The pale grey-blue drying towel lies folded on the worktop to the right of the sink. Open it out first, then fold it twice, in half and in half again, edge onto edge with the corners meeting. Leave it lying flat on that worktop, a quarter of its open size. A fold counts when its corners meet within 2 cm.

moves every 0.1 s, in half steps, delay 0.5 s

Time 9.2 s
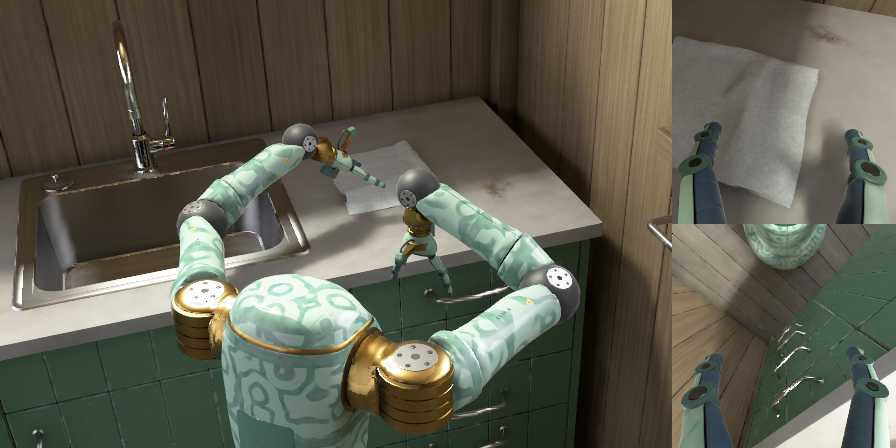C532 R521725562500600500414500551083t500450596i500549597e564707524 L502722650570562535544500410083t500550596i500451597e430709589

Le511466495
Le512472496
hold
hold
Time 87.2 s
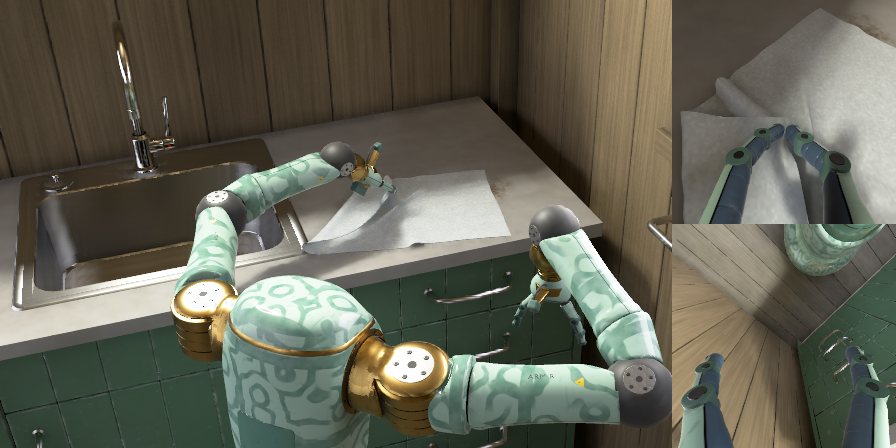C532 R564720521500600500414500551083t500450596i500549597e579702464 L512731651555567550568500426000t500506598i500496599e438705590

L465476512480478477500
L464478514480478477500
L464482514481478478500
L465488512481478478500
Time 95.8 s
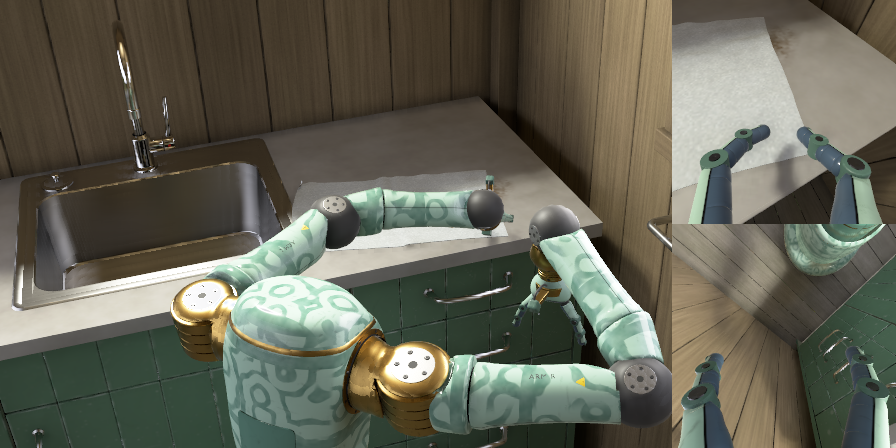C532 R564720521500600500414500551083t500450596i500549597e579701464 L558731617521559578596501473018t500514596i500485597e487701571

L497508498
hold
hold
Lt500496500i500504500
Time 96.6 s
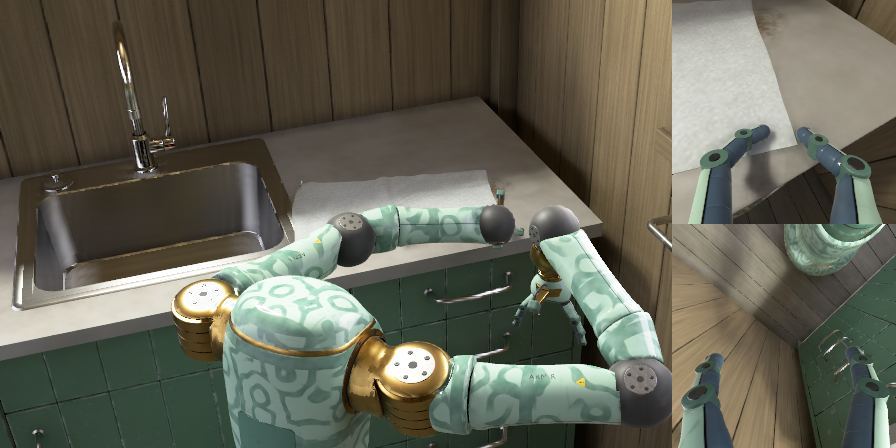C532 R564721521500600500414500551083t500450596i500549597e579701464 L562738616521558578596501473018t500514596i500485597e492706566

Lt500495500i500505500
Lt500494499i500505500
Lt500493499i500505500
Lt500493499i500505500
Lt500493499i500506500
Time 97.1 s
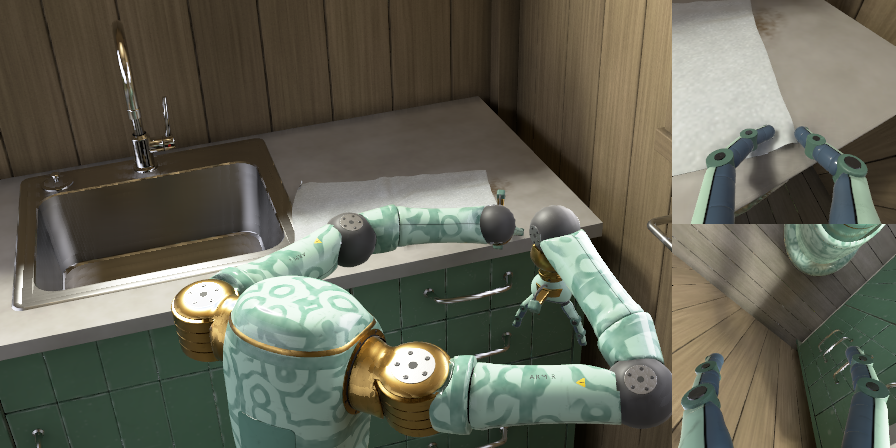C532 R564721521500600500414500551083t500450596i500549597e579701464 L562737616521558578596501473012t500512597i500490597e492705566

Lt500493499i500506500
Lt500492499i500506500
Lt500491498
Lt500490498
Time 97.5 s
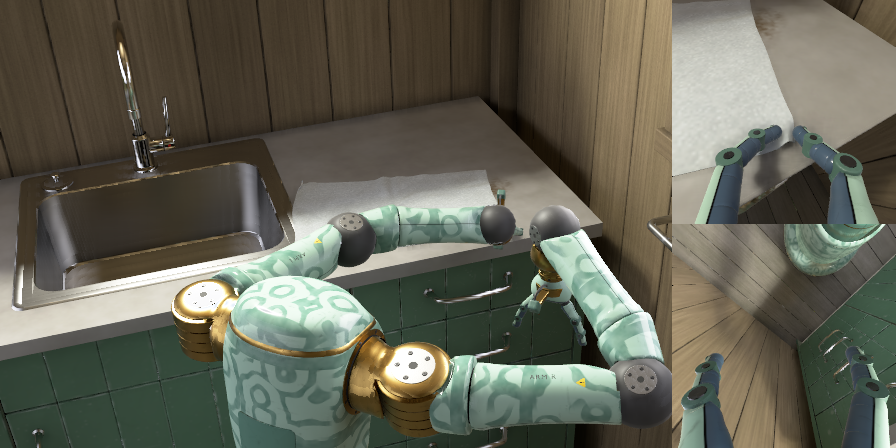C532 R564721521500600500414500551083t500450596i500549597e579701465 L563737616522558578596501473006t500511597i500494597e492705566

Lt500489498i500504498
L493506500t500491496i500511495
Lt500486493i500517490
Lt500482490i500523486
L493504500
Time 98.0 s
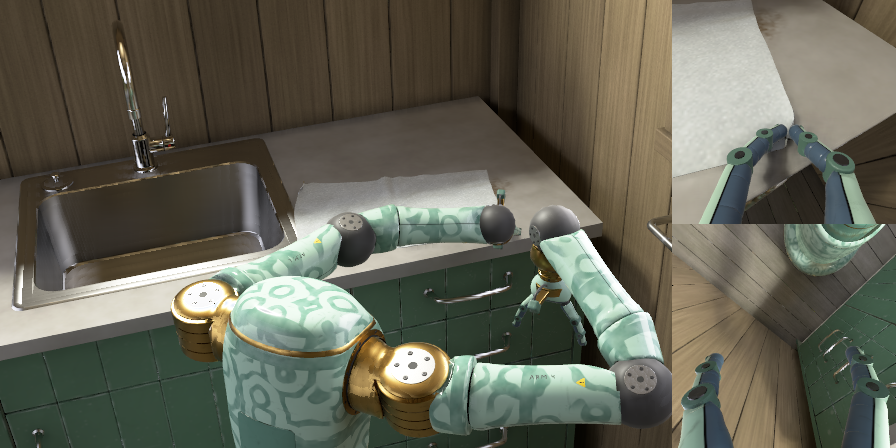C532 R564720520500600500414500551083t500450596i500549597e579701465 L562737616522558578596501473000t500509599i500497599e492705566

L490492500t500482491
L486478500
L484468499t500484492i500520489
L486466495t500487494i500515492
L491476496t500488495i500513494
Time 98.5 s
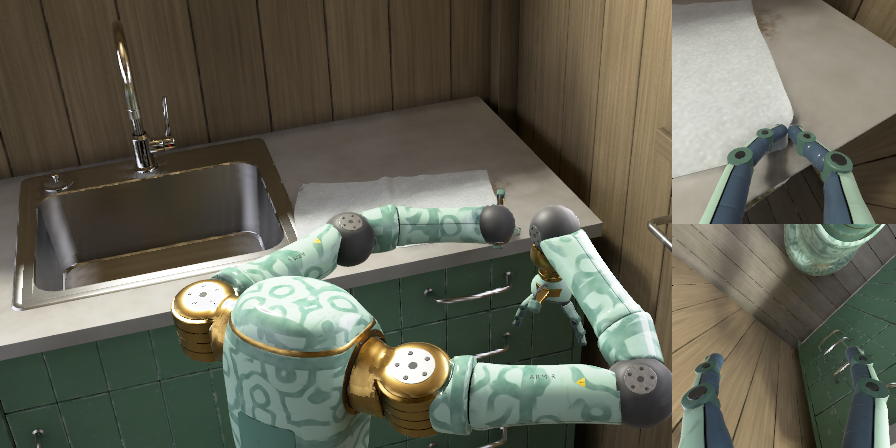C532 R564721521500600500414500551083t500450596i500549597e579701465 L562737616522558578596501473000t500508599i500498599e492705567

L494492498
L496498499
hold
hold
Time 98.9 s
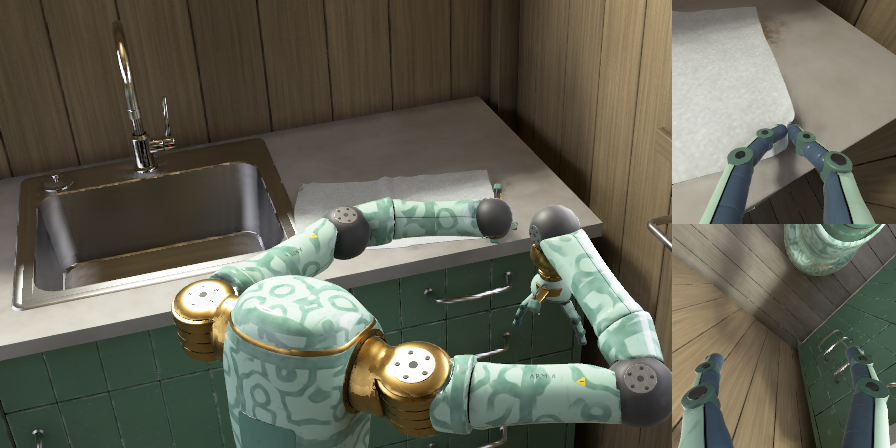C532 R564721521500600500414500551083t500450596i500549597e579701464 L560733616521559578596501473000t500508599i500498599e489701569

hold
L494498498
L493500500
hold
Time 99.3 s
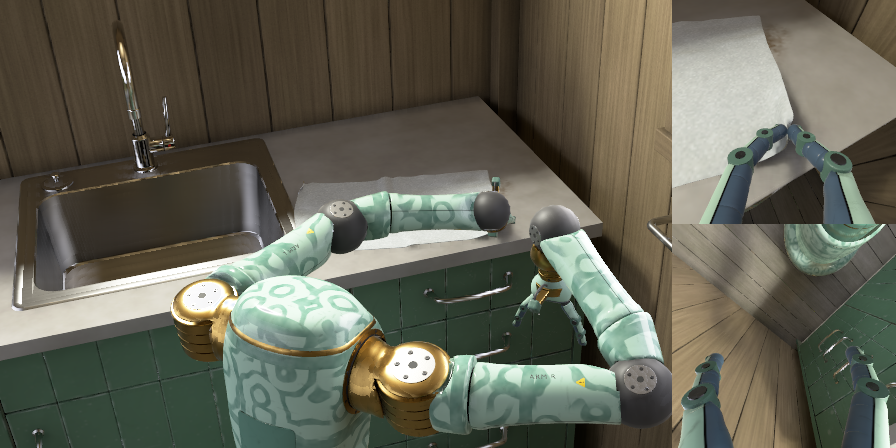C532 R564720521500600500414500551083t500450596i500549597e579701464 L560731616521559578596501473000t500508599i500497599e489701569

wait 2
L471478497495492489500
L443458495490482479500
L430452496491478474500
L433454496491478474500
L433458496489478473500
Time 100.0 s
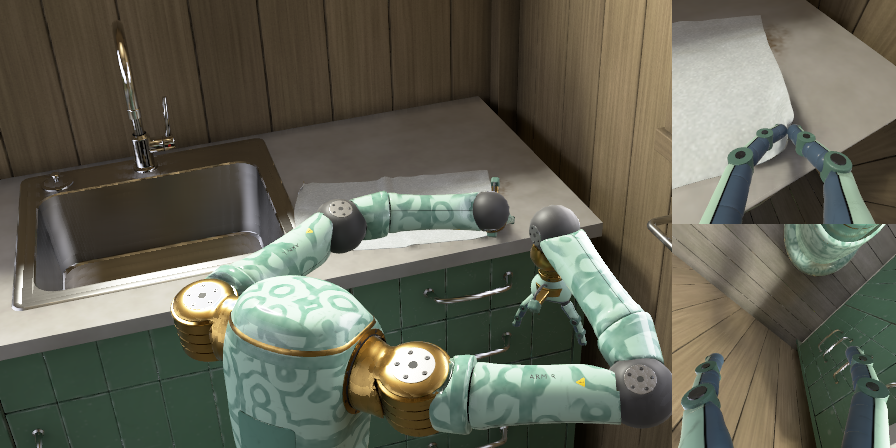C532 R564721521500600500414500551083t500450596i500549597e579701464 L560731616521559578596501473000t500508599i500497599e488701570

L433464496488478475500
L430468496488478475500i500514493
L430468496489478473500
L430474496491478474500
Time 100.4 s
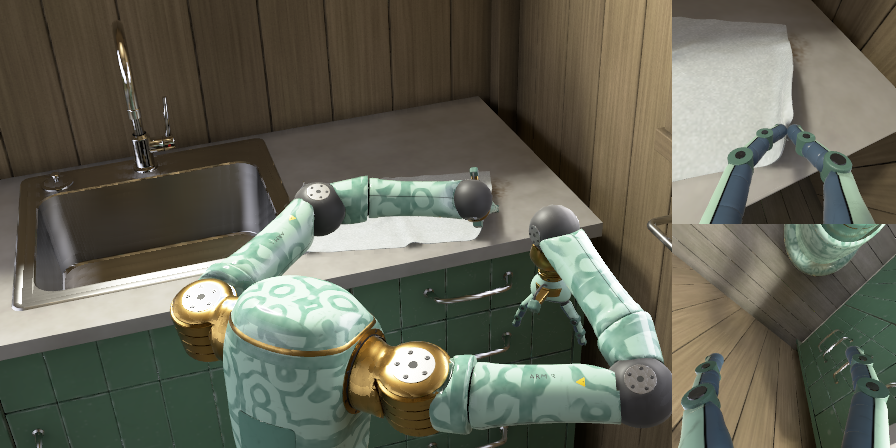C532 R564720521500600500414500551083t500450596i500549597e579701464 L551725616520560577598488484000t500508599i500497599e478695577

L433482496491476474500e441492513
L433486496489476473500t500489495
L430490496488478475500
L430496496488478475500
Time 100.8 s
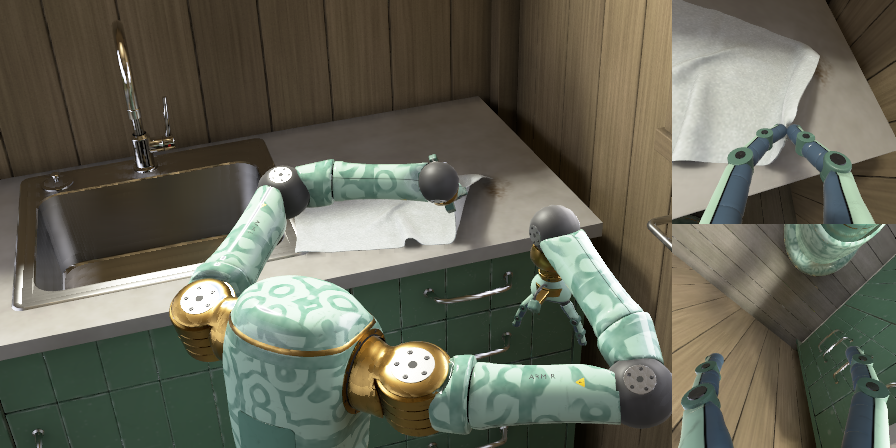C532 R564721521500600500414500551083t500450596i500549597e579701464 L537717615519563575595469501000t500507599i500497599e465691583

L430500496489478473500
L430504496489476473500
L431508494489476473500
L433514496490478476500
